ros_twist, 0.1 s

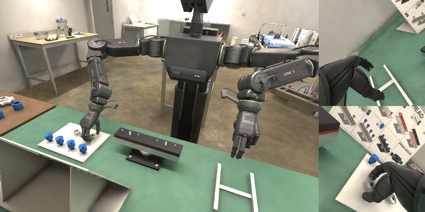R 540 -309 24, 0 0 -100, 100 -9 0, 41, tips 12 12 104, 20 66 105, 6 66 105, -9 34 55, -18 33 50. L 534 252 169, 0 0 -100, -100 -4 0, 66, tips 12 0 105, 20 -78 106, 5 -79 105, -8 -34 55, -18 -33 50. Base. Camera 1001 158 537, -82 -29 -50, -36 93 5

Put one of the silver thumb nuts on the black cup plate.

right_twist: {linear: {x: 0.000, y: 0.000, z: 0.000}, angular: {x: 0.00, y: 0.00, z: 0.00}}
right_gripper: {position: 0.032}
right_thumb: {thumb_x: 0.000, thumb_y: 0.045, thumb_z: 0.000}
right_index: {index_x: 0.000, index_y: -0.045, index_z: 0.000}
right_middle: {middle_x: 0.000, middle_y: -0.045, middle_z: 0.000}
right_ring: {ring_x: 0.000, ring_y: 0.000, ring_z: 0.000}
right_little: {little_x: 0.000, little_y: 0.000, little_z: 0.000}
left_twist: {linear: {x: 0.000, y: 0.000, z: 0.000}, angular: {x: 0.00, y: 0.00, z: 0.00}}
left_gripper: {position: 0.066}
left_thumb: {thumb_x: 0.000, thumb_y: 0.000, thumb_z: 0.000}
left_index: {index_x: 0.000, index_y: 0.000, index_z: 0.000}
left_middle: {middle_x: 0.000, middle_y: 0.000, middle_z: 0.000}
left_ring: {ring_x: 0.000, ring_y: 0.000, ring_z: 0.000}
left_little: {little_x: 0.000, little_y: 0.000, little_z: 0.000}
cmd_vel: {linear: {x: 0.000, y: 0.000}, angular: {z: 0.00}}
